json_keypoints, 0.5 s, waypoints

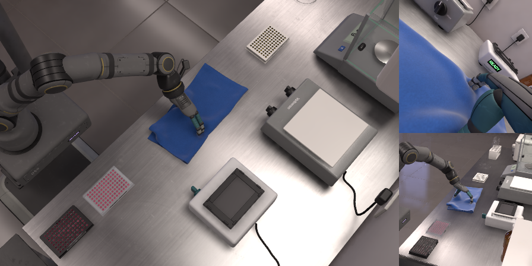R 417 386 908, 5 0 -100, 98 -19 5, 81, tips 13 -20 98, 18 97 98, 3 97 100. Camera 862 -77 2295, -26 30 -92, 74 67 1
{"arm": {"points": [411.7, 385.7, 1028.0, 368.0, 395.3, 905.8, 466.7, 376.2, 910.5], "thumb": [12.6, -20.3, 97.5], "index": [17.7, 96.7, 98.2], "middle": [3.5, 97.4, 99.6]}}

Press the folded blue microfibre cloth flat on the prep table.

{"arm": {"points": [406.0, 387.0, 1026.4, 369.3, 394.4, 902.0, 467.0, 375.6, 912.2], "thumb": [12.7, -18.6, 98.2], "index": [17.8, 98.2, 98.5], "middle": [3.4, 95.2, 100.6]}}
